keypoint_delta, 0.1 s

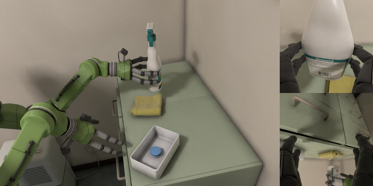R -191 555 516, 47 77 42, -67 0 74, 126, tips 18 -74 147, 18 74 147, -18 74 147, -18 -74 147. L 5 445 756, 98 18 7, 7 1 -100, 94, tips 18 56 147, 18 -54 147, -18 -55 147, -18 57 147. Camera 556, -7 59 80, 99 11 0

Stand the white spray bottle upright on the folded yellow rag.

R499500500501499499501499499t500500500i500501500m500500500r500499500 L470500477494499499508500470t500467497i500550491m500551491r500450493
